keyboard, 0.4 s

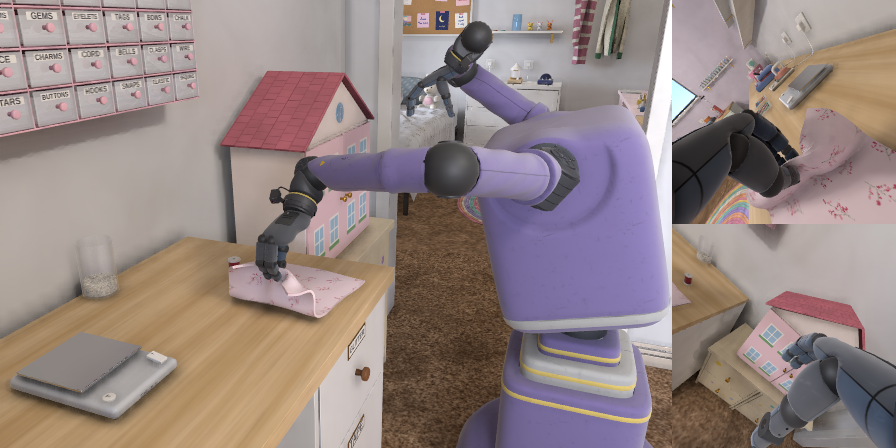R 235 204 1416, 0 100 0, -93 0 37, 83, tips 17 -11 104, 26 92 107, 7 92 107. L -118 427 946, -7 99 -15, 44 17 88, 2, tips 16 -24 106, 26 -42 107, 7 -42 107. Camera 507, 0 33 94, 100 1 0

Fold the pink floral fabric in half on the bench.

L> d30 f8 w63 k7 j4 x2 middle 0 1 0
